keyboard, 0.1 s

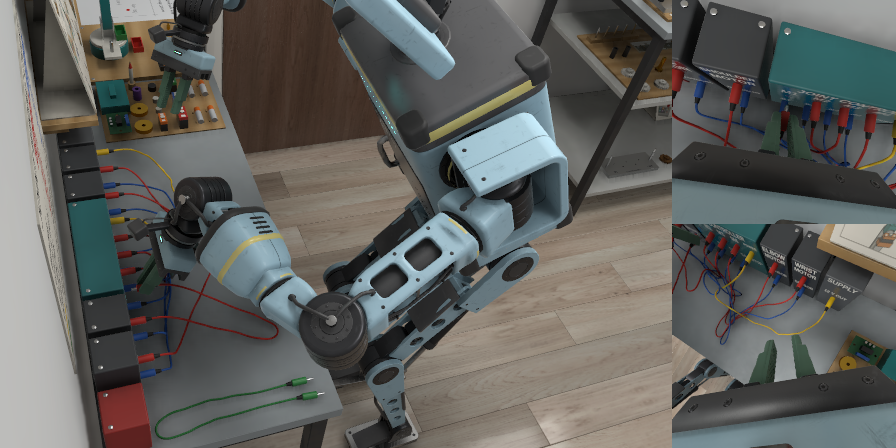R -216 928 1168, -24 86 -45, -88 0 48, 23. L -202 1024 792, -45 87 -19, -34 3 94, 11. Base. Camera 1110, 9 72 69, 99 -13 0

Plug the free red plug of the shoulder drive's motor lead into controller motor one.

L> a4 s2 x11
